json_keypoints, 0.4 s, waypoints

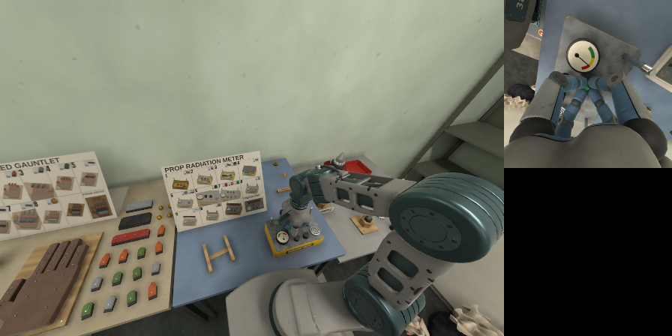R 308 -97 90, 0 0 -100, 93 -37 0, 10, tips 0 -15 157, 14 0 157, 0 15 156, -15 0 157. Base. Camera 20 142 724, 71 -19 -68, -25 -97 0
{"arm": {"points": [307.5, -96.8, 210.0, 293.4, -91.0, 90.0, 321.7, -102.4, 90.0], "thumb": [0.0, -14.8, 156.7], "index": [14.1, 0.0, 156.7], "middle": [0.0, 14.6, 156.3], "ring": [-15.4, 0.0, 156.9]}, "base": [0.0, 0.0, 0.000]}

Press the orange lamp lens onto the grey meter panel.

{"arm": {"points": [314.6, -99.2, 233.6, 295.1, -91.4, 113.6, 334.2, -106.9, 113.6], "thumb": [0.0, -20.6, 157.1], "index": [21.0, 0.0, 157.0], "middle": [0.0, 20.7, 156.7], "ring": [-19.9, 0.0, 156.9]}}
